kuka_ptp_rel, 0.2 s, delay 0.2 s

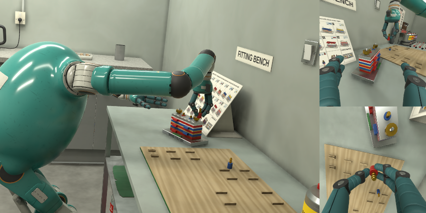R joints 103 70 -54 84 91 -104 44, 577 -293 171, 0 0 -100, 100 -10 0, 9, tips 0 -14 145, 12 12 146, -12 13 146. L joints 72 64 -59 111 15 4 144, 556 10 129, 42 -90 -9, -91 -42 0, 126, tips 0 75 145, 12 -74 147, -12 -74 147. Torso joints 372. Base. Camera -487 -1551 583, 55 80 -24, 84 -54 11

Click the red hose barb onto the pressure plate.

R: PTP_REL {A1 5.05, A2 -3.14, A3 -4.97, A4 -2.34, A5 1.78, A6 1.35, A7 0.43}
R: GRIP(0.0)
L: PTP_REL {A1 0.61, A2 0.50, A3 0.09, A4 0.59, A5 0.20, A6 -0.38, A7 0.25}
SET_torso({t1 -3.6})
